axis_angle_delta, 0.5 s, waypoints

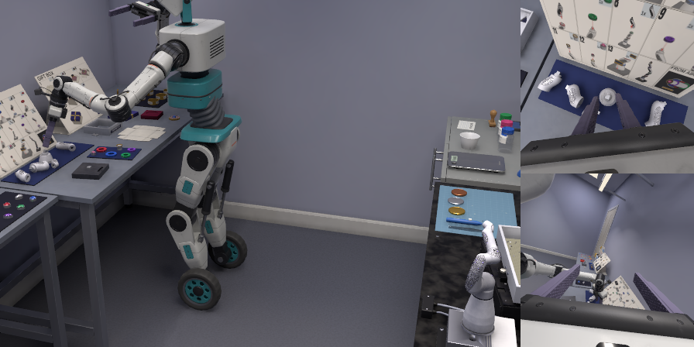R 321 87 543, 28 96 -7, 94 -26 21, 128. L 518 456 91, 31 17 -93, 49 -87 0, 40. Base. Camera -1066 2657 1041, 27 -88 -39, -96 -29 0

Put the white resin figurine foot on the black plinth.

right position: 0.0 0.0 0.0
left position: 1.2 0.7 -3.6; rotation: -0.03 0.04 1.00 1.4
base: 0.0 0.0 0.0
